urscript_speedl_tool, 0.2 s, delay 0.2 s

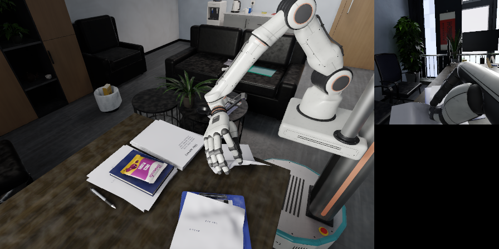R 180 528 499, 42 65 -63, -50 -41 -76, 40, tips 20 55 176, 24 72 178, 6 162 176, -19 160 170, -40 153 142. Camera 1416, -1 60 80, 100 1 0

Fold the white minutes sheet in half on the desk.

speedl(in_tool([-0.032, -0.074, -0.022, -0.12, 0.10, -0.15]), a=5)
rq_move(208)
set_thumb([0.000, 0.000, 0.000])
set_index([0.000, 0.000, 0.000])
set_middle([0.000, 0.000, 0.000])
set_ring([0.000, 0.000, 0.000])
set_little([0.000, 0.000, 0.000])
